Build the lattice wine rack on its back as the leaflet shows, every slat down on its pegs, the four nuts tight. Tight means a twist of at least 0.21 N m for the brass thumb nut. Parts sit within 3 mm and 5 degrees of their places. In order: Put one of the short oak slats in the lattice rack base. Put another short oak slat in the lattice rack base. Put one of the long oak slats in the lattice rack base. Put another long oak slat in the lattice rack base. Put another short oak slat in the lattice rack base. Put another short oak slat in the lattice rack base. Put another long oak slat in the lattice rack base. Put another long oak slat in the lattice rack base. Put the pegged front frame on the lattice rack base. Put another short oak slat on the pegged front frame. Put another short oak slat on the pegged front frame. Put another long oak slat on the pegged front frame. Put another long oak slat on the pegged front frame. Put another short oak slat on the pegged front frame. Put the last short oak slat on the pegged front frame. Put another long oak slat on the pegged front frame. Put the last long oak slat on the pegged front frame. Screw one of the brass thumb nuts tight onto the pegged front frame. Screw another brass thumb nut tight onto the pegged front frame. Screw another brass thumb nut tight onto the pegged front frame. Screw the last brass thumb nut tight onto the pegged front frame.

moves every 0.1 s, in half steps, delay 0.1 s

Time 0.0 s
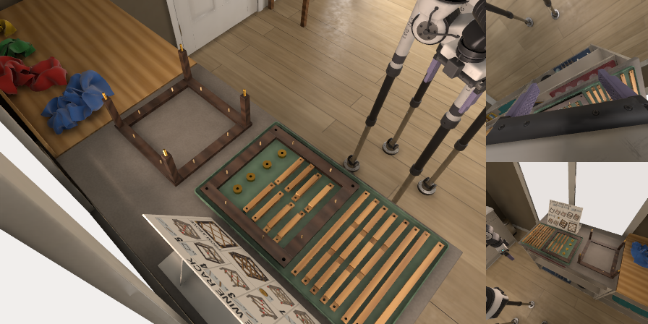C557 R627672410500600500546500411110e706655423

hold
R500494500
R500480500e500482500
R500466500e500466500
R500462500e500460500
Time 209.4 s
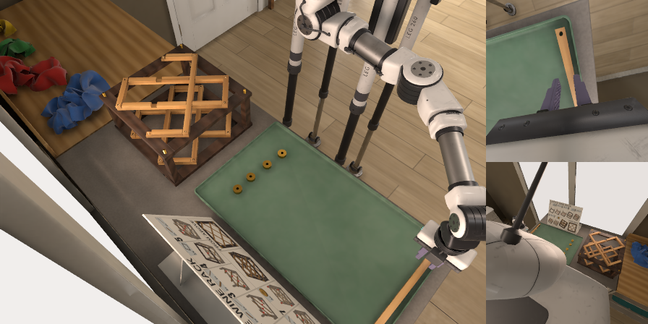C557 R612725320501600500570499429025e606659410

R503526497
R500518500
R500512503
R499506504
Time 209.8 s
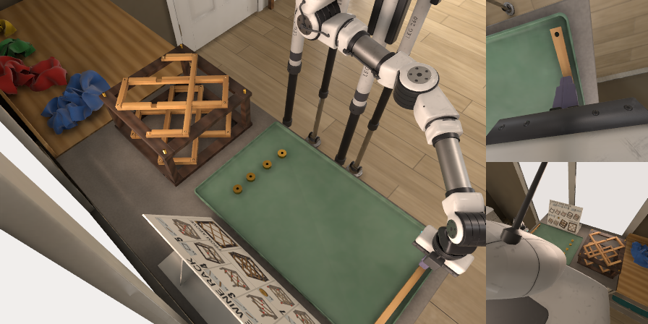C557 R612729319500600500570500429000e605662409

R496502507
R493504507
R493502507
R494492506
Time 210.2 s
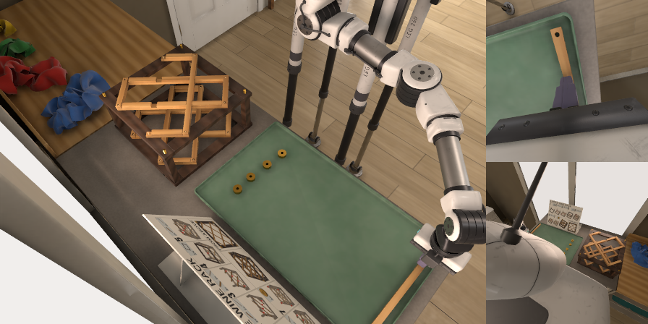C557 R611730320501600500570499429000e607662410

R499482501501500501525
R500478497
R500478497
R500480497
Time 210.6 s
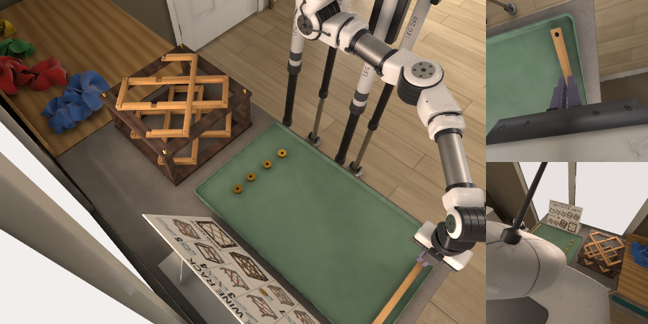C557 R611726320500600500570500429012e607660410

R500482497
R500488497
hold
hold
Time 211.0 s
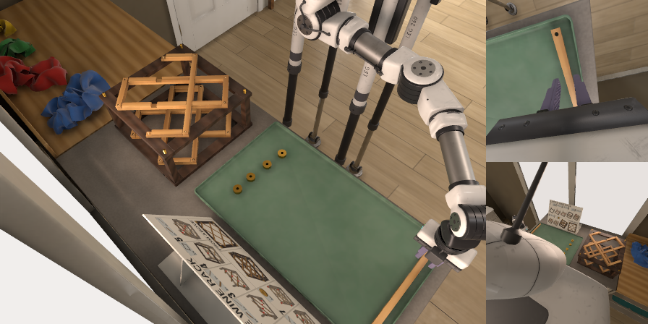C557 R611723320500600500570500429025e606659410

hold
R501512501
R503526503500498500500
R504536501
R503538500500498500500
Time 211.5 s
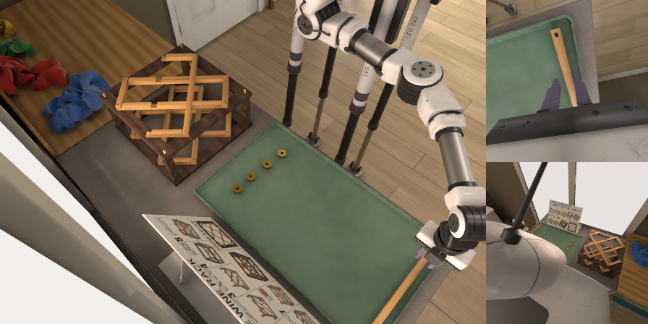C557 R611726320500600500571500429025e607660410

R500532500
R499522499
R500512500
hold
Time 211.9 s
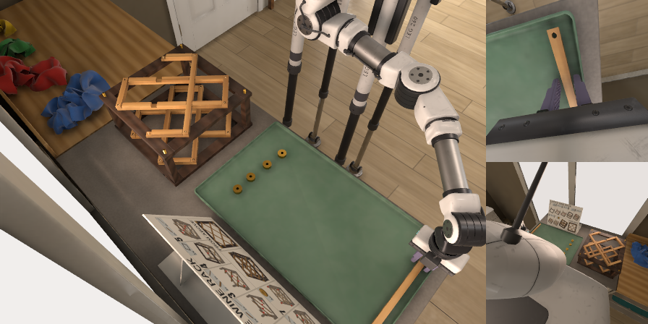C557 R611732320500600500571500430025e606663410

hold
R500498500500500500475
hold
hold
hold
